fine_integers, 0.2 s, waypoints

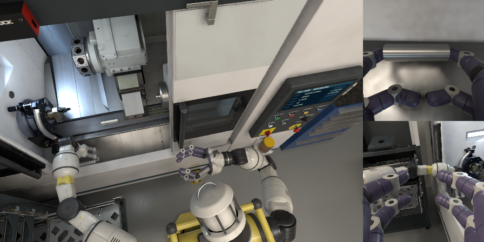R 445 88 1221, 10 99 2, 99 -10 -12, 58, tips 29 -42 235, 29 41 234, -29 42 235, -29 -42 234. L 831 777 686, -1 0 -100, 2 100 0, 129, tips 30 64 244, 29 -91 237, -29 -18 173, -29 18 174. Camera 125 208 2374, 45 -15 -88, -25 -97 3
44478,8826,122077,-13156,-10582,-12042,5762,2946,-4202,23465,2948,4120,23440,-2948,4158,23470,-2948,-4178,23420,83117,77733,68604,-353,-31279,-12,12943,3007,6364,24443,2948,-9139,23670,-2948,-1754,17302,-2948,1818,17407

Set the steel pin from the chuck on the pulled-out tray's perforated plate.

44395,10340,120315,-13420,-9659,-11496,5792,2946,-4136,23415,2948,4090,23445,-2948,4131,23432,-2948,-4147,23426,83320,75555,71304,-359,-31143,135,11462,3017,4160,24157,2948,-6365,23825,-2948,-1789,17273,-2948,1759,17422
